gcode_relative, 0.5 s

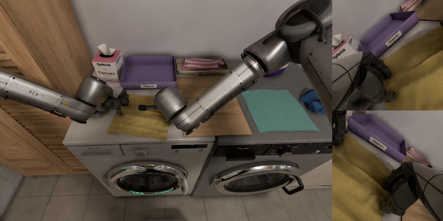R 566 -5 16, 2 0 -100, 99 -11 2, 41, tips 14 22 134, 25 80 135, 7 80 135, -11 80 132. L 610 193 16, 1 -1 -100, -99 13 -1, 39, tips 14 -24 134, 25 -78 135, 7 -79 135, -11 -79 131. Base. Head 0 49. Camera 132 1 549, 66 0 -75, 0 -100 0

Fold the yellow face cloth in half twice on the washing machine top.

T1 G91 G1 X-6.8 Y1.3 Z10.9 A0.0 B0.2 C-1.4 S46.1
T1 M100 (thumb) -0.7 -2.3 0.2
T1 M100 (index) -0.1 2.4 0.0
T1 M100 (middle) 0.0 2.1 0.0
T1 M100 (ring) 0.0 1.9 0.0
T2 G91 G1 X-9.4 Y1.3 Z11.4 A0.6 B0.0 C-1.8 S52.2
T2 M100 (thumb) -1.4 6.8 -0.5
T2 M100 (index) 0.0 -6.6 0.0
T2 M100 (middle) -1.1 -6.6 0.0
T2 M100 (ring) 0.0 -6.3 0.0
